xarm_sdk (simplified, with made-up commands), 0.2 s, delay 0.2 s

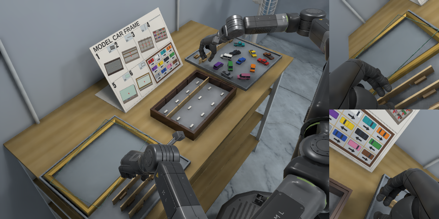R 552 -350 87, 1 -1 -100, 98 -19 2, 16, tips 15 31 124, 23 63 126, 6 62 125, -10 40 66, -21 39 59. L 458 334 93, 0 -1 -100, -99 10 0, 16, tips 15 -31 124, 23 -62 126, 6 -62 125, -10 -40 66, -22 -39 59. Base. Camera 129 701 868, 38 -60 -71, -85 -52 -1
right.set_servo_cartesian([551.6, -349.7, 86.6, 179.1, 0.4, 78.9])
right.set_gripper_position(144)
right.move_thumb(14.9, 31.2, 124.4)
right.move_index(23.3, 62.7, 125.8)
right.move_middle(6.1, 62.4, 125.4)
right.move_ring(-9.6, 40.0, 66.4)
right.move_little(-21.1, 39.4, 59.3)
left.set_servo_cartesian([458.4, 333.7, 93.5, -179.9, -0.3, -95.9])
left.set_gripper_position(143)
left.move_thumb(14.6, -31.1, 124.5)
left.move_index(23.4, -62.4, 125.6)
left.move_middle(6.0, -62.0, 125.3)
left.move_ring(-10.0, -40.2, 66.1)
left.move_little(-21.5, -39.2, 59.5)
base.move(0.0, 0.0, 0.0)

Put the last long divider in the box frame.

right.set_servo_cartesian([567.2, -467.3, 84.5, 179.6, 0.0, 78.7])
right.set_gripper_position(141)
right.move_thumb(14.9, 30.8, 124.4)
right.move_middle(6.1, 61.9, 125.4)
right.move_little(-20.9, 39.4, 59.4)
left.set_servo_cartesian([458.4, 333.4, 93.6, -179.9, -0.2, -95.9])
left.set_gripper_position(144)
left.move_thumb(14.6, -30.9, 124.5)
left.move_index(23.9, -62.2, 126.0)
left.move_middle(6.0, -62.4, 125.8)
left.move_ring(-10.1, -40.3, 65.4)
left.move_little(-21.3, -39.2, 59.5)
base.move(0.0, 0.1, 0.0)
